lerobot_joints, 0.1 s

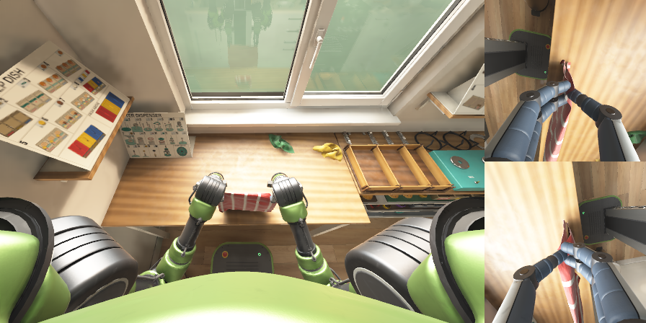R joints -24 -20 143 -19 -88 -155, 346 -142 1026, -1 0 -100, -99 11 1, 0, tips 0 -5 144, 12 2 145, -12 5 146. L joints -32 -16 140 -23 -92 -149, 348 100 1025, -2 0 -100, 99 10 -2, 0, tips 0 11 145, 12 -1 145, -12 0 146. Torso joints 717. Base. Head 0 58. Camera 100 0 1708, 53 0 -85, 0 -100 0
{"right_j1.pos": -23.9, "right_j2.pos": -19.7, "right_j3.pos": 143.1, "right_j4.pos": -19.0, "right_j5.pos": -88.2, "right_j6.pos": -155.1, "right_grip.pos": 0, "right_thumb_x.pos": 0.0, "right_thumb_y.pos": -5.0, "right_thumb_z.pos": 144.1, "right_index_x.pos": 11.5, "right_index_y.pos": 2.2, "right_index_z.pos": 145.5, "right_middle_x.pos": -11.5, "right_middle_y.pos": 4.9, "right_middle_z.pos": 146.4, "left_j1.pos": -32.3, "left_j2.pos": -15.8, "left_j3.pos": 140.2, "left_j4.pos": -22.6, "left_j5.pos": -91.7, "left_j6.pos": -149.4, "left_grip.pos": 0, "left_thumb_x.pos": 0.0, "left_thumb_y.pos": 10.7, "left_thumb_z.pos": 144.6, "left_index_x.pos": 11.5, "left_index_y.pos": -0.5, "left_index_z.pos": 145.4, "left_middle_x.pos": -11.5, "left_middle_y.pos": -0.1, "left_middle_z.pos": 146.2, "t1.pos": 717.0, "forward.pos": 0.0, "left.pos": 0.0, "turn_left.pos": 0.0, "pan.pos": -0.1, "tilt.pos": 58.0}

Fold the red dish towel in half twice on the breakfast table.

{"right_j1.pos": -27.9, "right_j2.pos": -26.4, "right_j3.pos": 144.6, "right_j4.pos": -21.3, "right_j5.pos": -84.6, "right_j6.pos": -150.0, "right_grip.pos": 0, "right_thumb_x.pos": 0.0, "right_thumb_y.pos": 21.6, "right_thumb_z.pos": 126.6, "right_index_x.pos": 11.5, "right_index_y.pos": -17.4, "right_index_z.pos": 133.7, "right_middle_x.pos": -11.5, "right_middle_y.pos": -18.2, "right_middle_z.pos": 133.2, "left_j1.pos": -36.7, "left_j2.pos": -21.7, "left_j3.pos": 142.3, "left_j4.pos": -24.8, "left_j5.pos": -89.7, "left_j6.pos": -144.4, "left_grip.pos": 0, "left_thumb_x.pos": 0.0, "left_thumb_y.pos": -16.4, "left_thumb_z.pos": 128.3, "left_index_x.pos": 11.5, "left_index_y.pos": 19.9, "left_index_z.pos": 133.5, "left_middle_x.pos": -11.5, "left_middle_y.pos": 22.7, "left_middle_z.pos": 133.0, "t1.pos": 717.0, "forward.pos": 0.1, "left.pos": -0.1, "turn_left.pos": 0.0, "pan.pos": -0.1, "tilt.pos": 58.0}
